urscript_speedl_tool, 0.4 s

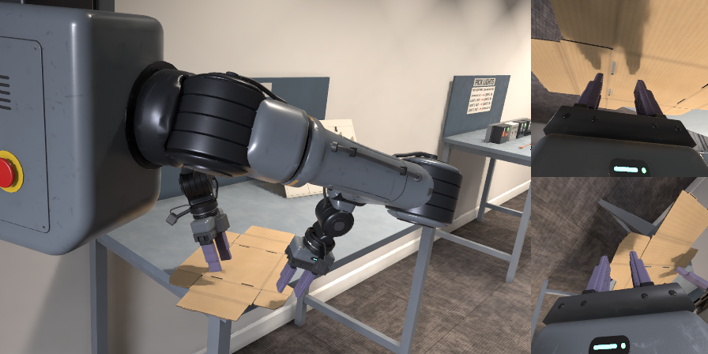R 105 558 997, -36 93 13, -92 -32 -22, 36. L -65 556 1098, 34 94 -8, 30 -2 95, 56. Base. Camera 1449, 2 29 96, 100 -9 0

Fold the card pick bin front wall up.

speedl(in_tool([-0.082, -0.064, 0.013, -0.49, -0.09, 1.14]), a=5) # right
rq_move(157) # right
speedl(in_tool([-0.005, 0.048, 0.057, 0.05, -0.17, -0.02]), a=5) # left
rq_move(103) # left
set_base([0.000, 0.000, 0.000])
